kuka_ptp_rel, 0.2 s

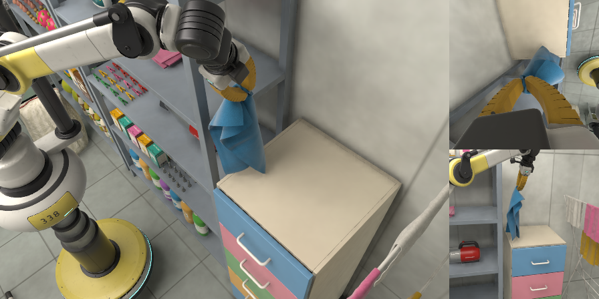R joints -33 43 70 28 82 30, 560 495 1377, -14 46 -87, 0 -88 -47, 5. Torso joints 215. Camera 1016 84 1927, -51 37 -78, 67 74 -8

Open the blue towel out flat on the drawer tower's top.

GRIP(6.2)
